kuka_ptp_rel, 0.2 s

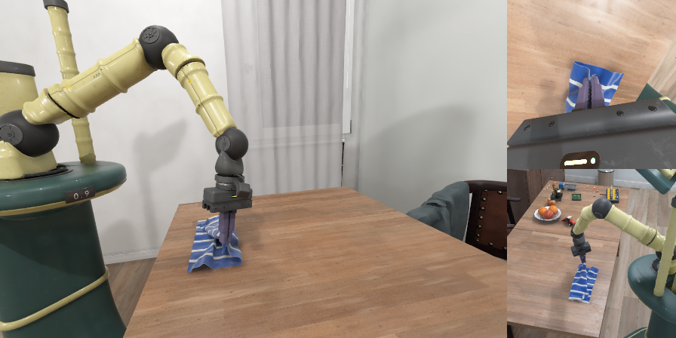R joints -46 55 -25 99 22 37 28, 493 218 69, -4 -16 -99, -27 -95 17, 3. Torso joints 680. Camera 847 -145 339, -57 80 -21, 82 57 -5

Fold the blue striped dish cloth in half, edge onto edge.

PTP_REL {A1 -2.02, A2 1.33, A3 -2.01, A4 -0.89, A5 -3.00, A6 2.02, A7 0.29}
GRIP(2.6)
